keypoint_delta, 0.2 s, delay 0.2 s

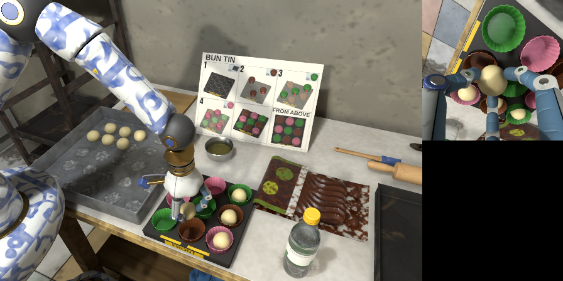R -77 613 461, 0 100 1, 37 -1 93, 38, tips 0 -27 146, 23 13 147, -23 14 146. Base. Camera 706, -2 64 77, 100 3 0

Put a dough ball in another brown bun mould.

R508536478503499503500499495t500501499i499500499m501499499 B500500500
